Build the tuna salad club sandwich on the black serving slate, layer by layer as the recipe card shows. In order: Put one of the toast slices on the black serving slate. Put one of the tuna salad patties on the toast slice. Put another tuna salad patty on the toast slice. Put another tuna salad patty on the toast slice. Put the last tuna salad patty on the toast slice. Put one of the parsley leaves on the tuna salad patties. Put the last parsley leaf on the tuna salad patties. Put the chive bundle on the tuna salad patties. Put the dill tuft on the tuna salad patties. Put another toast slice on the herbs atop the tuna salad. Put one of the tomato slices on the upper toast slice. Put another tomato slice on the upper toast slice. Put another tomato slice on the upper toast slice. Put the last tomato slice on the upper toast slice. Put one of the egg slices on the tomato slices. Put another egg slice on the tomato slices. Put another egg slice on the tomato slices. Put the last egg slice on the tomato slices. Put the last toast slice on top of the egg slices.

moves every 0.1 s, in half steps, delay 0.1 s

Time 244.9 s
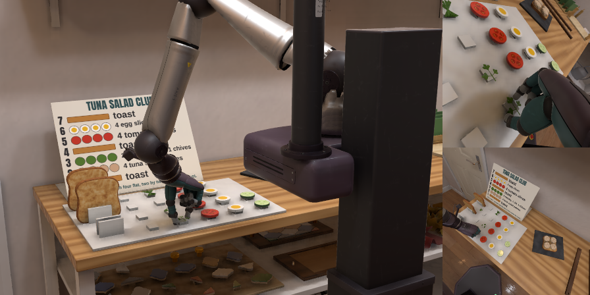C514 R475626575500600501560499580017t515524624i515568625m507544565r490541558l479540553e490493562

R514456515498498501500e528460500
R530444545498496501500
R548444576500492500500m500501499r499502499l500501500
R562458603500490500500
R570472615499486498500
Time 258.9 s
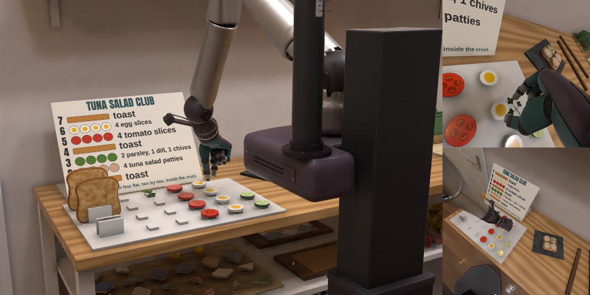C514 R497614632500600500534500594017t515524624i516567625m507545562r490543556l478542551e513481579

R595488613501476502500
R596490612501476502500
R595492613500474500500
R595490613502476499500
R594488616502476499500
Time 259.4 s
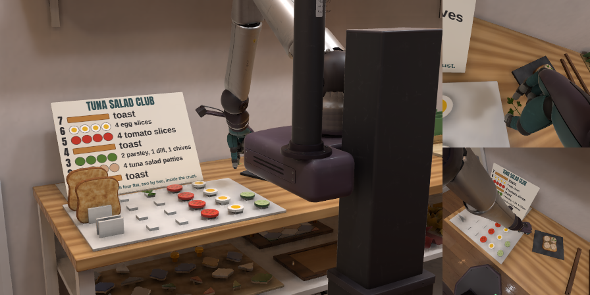C514 R514613653500600499518501598017t515524624i516567625m507545562r490543556l478542551e522482586

R593488614501476502500
R594490616501476502500
R594494612501476502500t502512497
R589500605503476501500
R570508584503480501500
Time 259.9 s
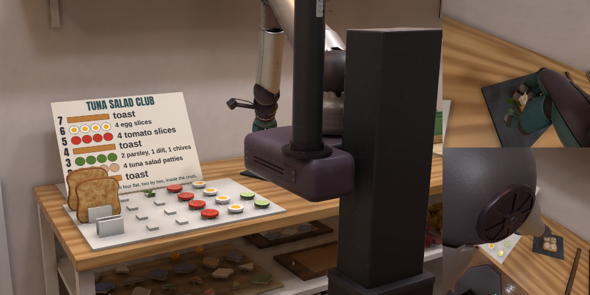C514 R532611677500600499501501600017t515524624i516567625m507545562r490543556l478542551e537488597

R552512562503486501500
R528510535
R514504515500496500500
hold
R502498499500500500500
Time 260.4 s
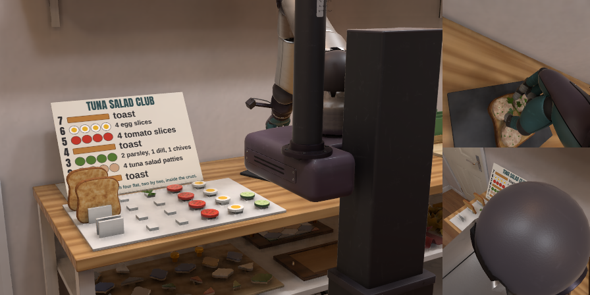C514 R543613690500600500491500600017t516524624i516567625m507545562r490543556l478542551e548495604

hold
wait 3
R498500497
hold
hold
R498498497
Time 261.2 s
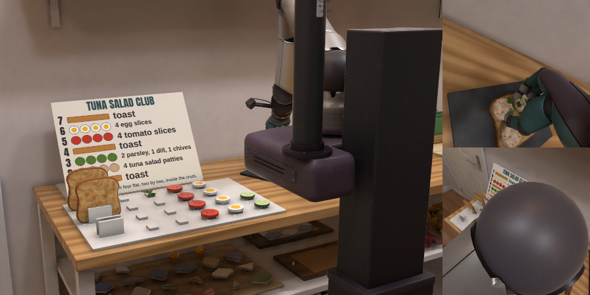C514 R542613690500600500491500600017t516524624i516567625m507545562r490543556l478542551e548495604

hold
hold
hold
R502514499
R502526499
R500536500
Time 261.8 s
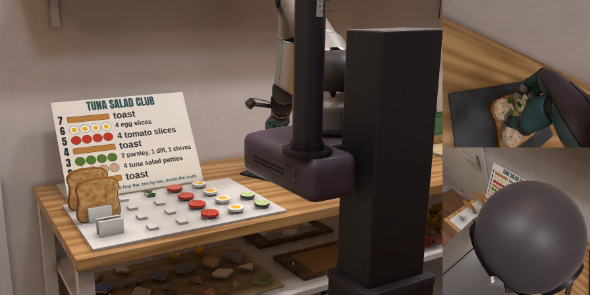C514 R542613690500600500491500600017t516524624i516567625m507545562r490543556l478542551e548495604

R500532500
R499522498
hold
hold
hold
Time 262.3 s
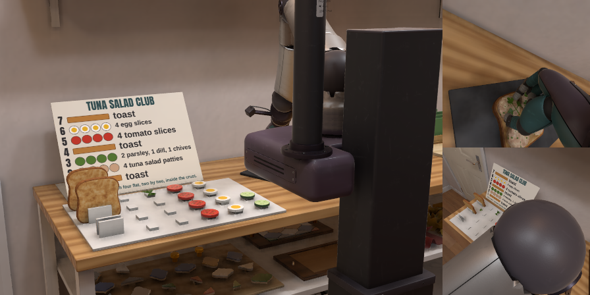C514 R542619690500600500491500600017t516524624i516567625m507545562r490543556l478542551e550499606

R499498498t500509498i500492498
R499496498t500503500i500497500
Rt500499500i500501500
Rt500497500i501503500
Rt500495500i500505500
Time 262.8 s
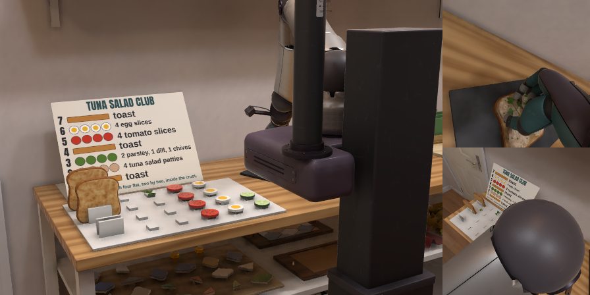C514 R542619690500600500491500600020t516522624i515569626m507545562r490543556l478542551e550499606

Ri500504500
Rt500498500i500503500m500499504r500499504l500499503
Ri500502500m500499506
R500486496t499492500i500510500m500500506r500497504l501498505
R499462494m500500506r500499505l500499503
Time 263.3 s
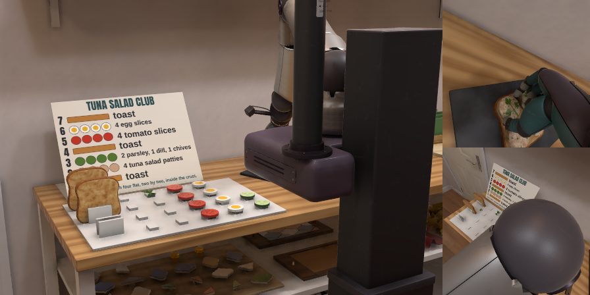C514 R542619690500600500491500600026t516518624i515575626m507544567r490542559l478541554e550499606

R480446482500498500500m500500505r500499505l500500503
R449440463500494500500m500499504r500500504l500500502
R421456443500492500500
R401476429500488500500r500500501l501499502
R393492424500488500500l501499502
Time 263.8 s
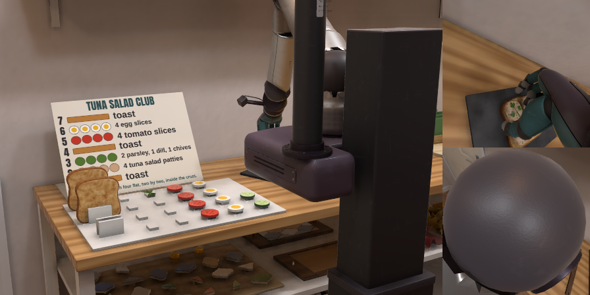C514 R533610684500600500488500599038t515511624i515583625m507543574r490540565l478540558e545491601

R392500423500488500500
R391500424500488500500
R394502422500488500500e460484477
R392502423500488500500e456488478
R391506421500488500500
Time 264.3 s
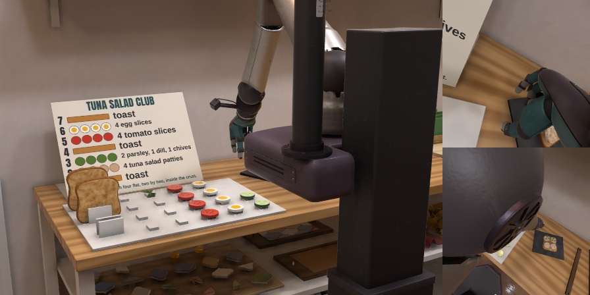C514 R511610669500600500479500598038t515510624i515583625m507543574r490540566l479539559e537485596

R388510423500488500500
R386512424500488500500
R387512426500488500500
R388508428500488500500
R390506426498486501500e428506462
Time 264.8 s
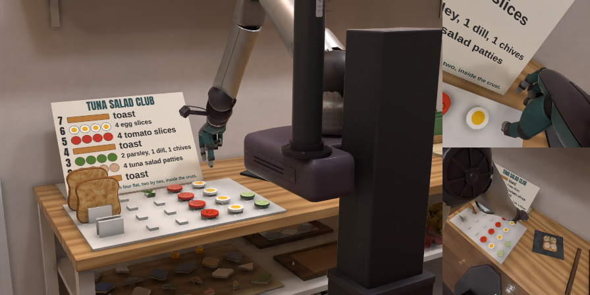C514 R487612654500600500471500596038t515510624i515583625m507543574r490540566l479539559e526484590

R391504424498486501500e430506458
R391506424500488500500e431508455
R390508422500488500500e425512450
R392510425500488500500
R397512427500488500500
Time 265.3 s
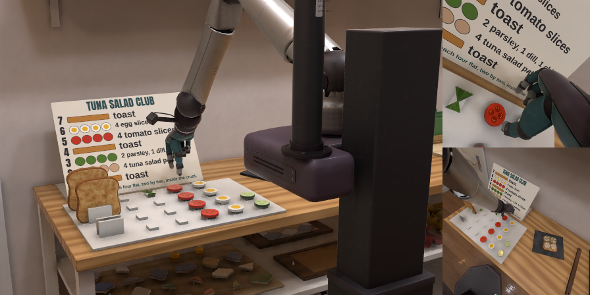C514 R462614637500600500462500592038t515510624i515583625m507543574r490540566l479539559e508486579

R411516437500490500500
R432524450500492500500
R457524468
R478516483
R494506494501498502500
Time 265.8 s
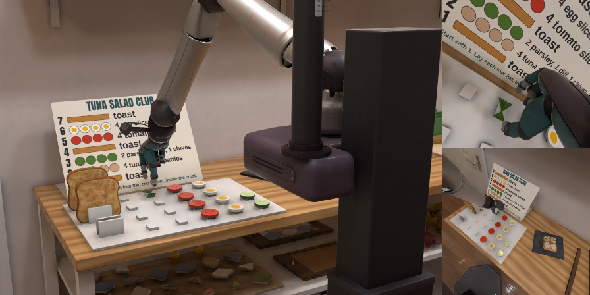C514 R448618627501600500457500590038t515510624i515583625m507543574r490540566l479539559e499491574

hold
R503498498
hold
R502500499
R502516499
R504534500
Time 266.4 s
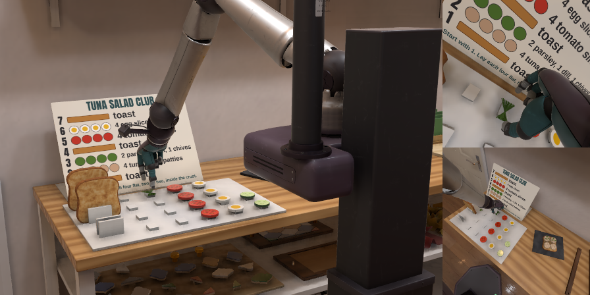C514 R447618627500600500456500590038t515510624i515583625m507543574r490540566l479539559e499491574

R506546499
R506542499
R506528499
hold
hold
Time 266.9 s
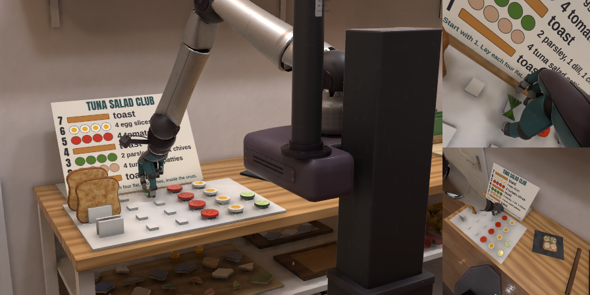C514 R448626627500600500456500590038t515510624i515583625m507543574r490540566l479539559e498497578

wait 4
R504498500
hold
hold
hold
R503500498t500506500i500494500
Rt500512500i500488500
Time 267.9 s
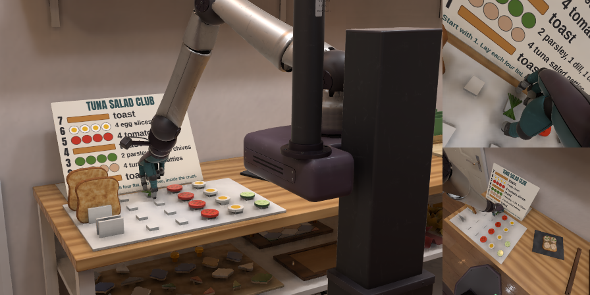C514 R448626627500600500456500590037t515511624i515583625m507543574r490540566l479539559e498497578

Rt500511500i500488500
Rt500510500i500488500
R502498499t500499500i500498500
Rt501503499i501494498m500500499r500500499l500500499
Rt501509498i501490497m500500497r500500497l500500497
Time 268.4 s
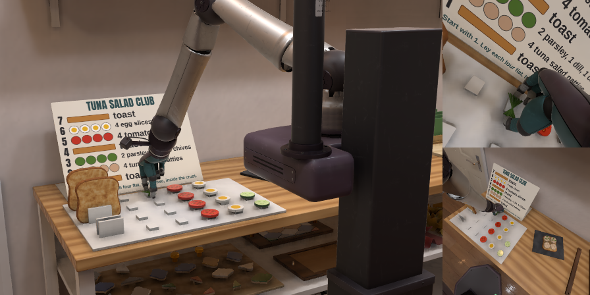C514 R448626627500600500456500590024t515518625i515572626m507543574r490540565l479539559e498497578

Rt501512498i501490498l501500497
Rt501513498i501489498m500500497r500500497l501501497
Rm500500497r500500497l501501498
Rm500500497l500500498
Rm500500497r500500497l500500498
